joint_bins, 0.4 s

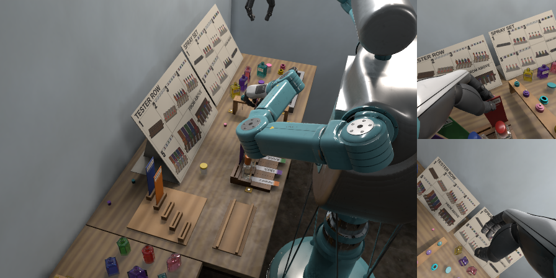R joints 78 77 -41 108 84 -85 17, 465 -401 398, 0 0 -100, 98 18 0, 36, tips 14 22 125, 24 73 126, 6 72 126. L joints 69 -12 -92 90 18 -86 116, 406 -206 158, 10 -40 -91, -99 -11 -5, 1, tips 15 -36 125, 24 -51 126, 6 -54 125. Torso joints 335. Base. Camera 148 934 1030, 27 -69 -67, -93 -36 0

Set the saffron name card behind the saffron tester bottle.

128 128 128 128 128 128 128 95 128 128 128 128 128 128 128 128 128 128 128 128 128 128 128 128 54 127 134 127 128 120 127 128 122 128 128 128 128 128
